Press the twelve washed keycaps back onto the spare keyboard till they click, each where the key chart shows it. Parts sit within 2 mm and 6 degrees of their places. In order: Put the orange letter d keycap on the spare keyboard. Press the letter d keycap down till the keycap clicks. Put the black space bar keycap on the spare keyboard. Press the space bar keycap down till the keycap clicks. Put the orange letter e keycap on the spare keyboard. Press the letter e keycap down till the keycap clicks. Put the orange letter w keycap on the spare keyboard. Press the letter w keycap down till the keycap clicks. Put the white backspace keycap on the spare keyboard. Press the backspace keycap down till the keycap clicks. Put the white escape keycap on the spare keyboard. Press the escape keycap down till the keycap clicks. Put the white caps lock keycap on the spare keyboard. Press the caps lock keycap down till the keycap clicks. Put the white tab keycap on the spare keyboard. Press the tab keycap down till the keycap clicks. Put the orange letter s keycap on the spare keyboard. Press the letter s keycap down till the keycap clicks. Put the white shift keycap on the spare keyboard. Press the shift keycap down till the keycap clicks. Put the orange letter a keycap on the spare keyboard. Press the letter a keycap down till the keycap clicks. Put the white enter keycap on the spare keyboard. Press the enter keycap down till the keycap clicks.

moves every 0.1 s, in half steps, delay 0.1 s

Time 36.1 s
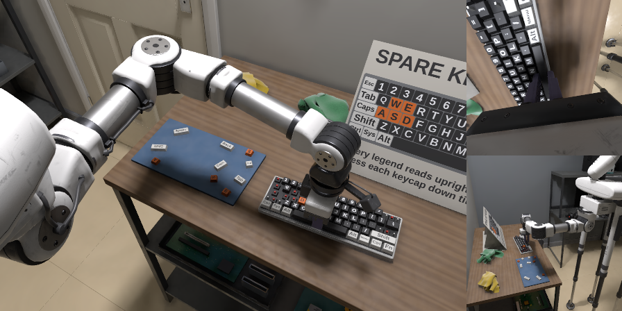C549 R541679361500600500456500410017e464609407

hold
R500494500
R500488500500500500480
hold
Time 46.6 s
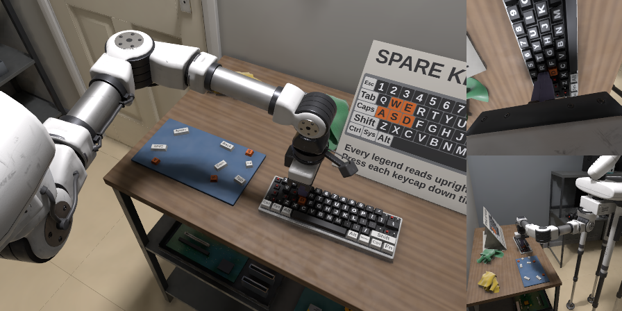C549 R535679380500600499457499410000e451609411

R502518501
hold
hold
hold
R500502500
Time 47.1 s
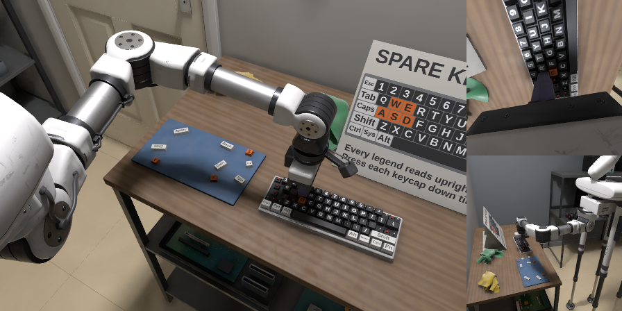C549 R535679380500600499457500410000e451609411

R499484502500500500522
R493468510
R482458522502500501500
R463464546e454484510
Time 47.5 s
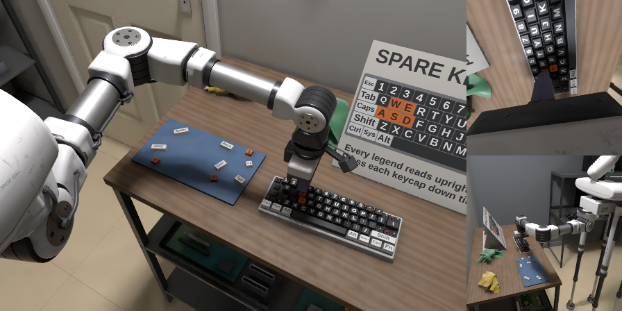C549 R534675382500600500457500410005e450607412

R447472569501502503500e433488513
R436480582500502504500e427490512
R432490585502502505500
R433502583503502504500
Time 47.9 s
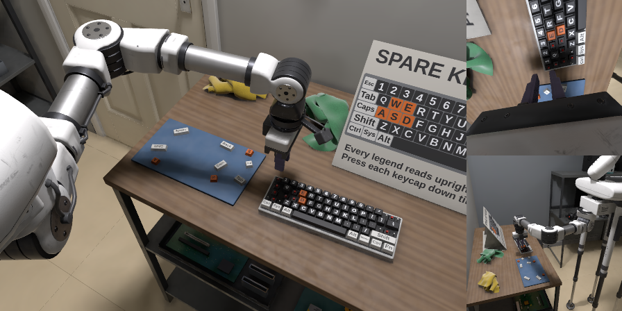C549 R522669396498600500456499410022e437604414

R437514580503502504500
R442524569503502504500
R450532558503502504500
R465536538
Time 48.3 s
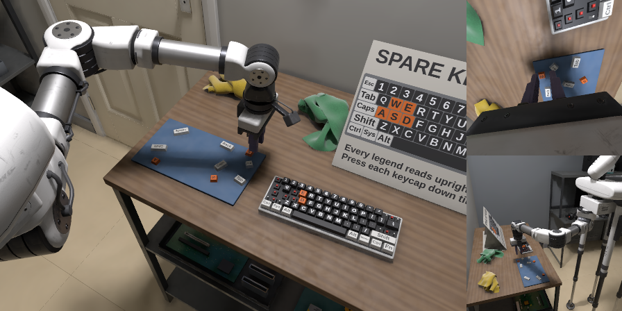C549 R509673412495600502454500411022e423604414

R480534521501500503500
R493524510
R498514504
hold
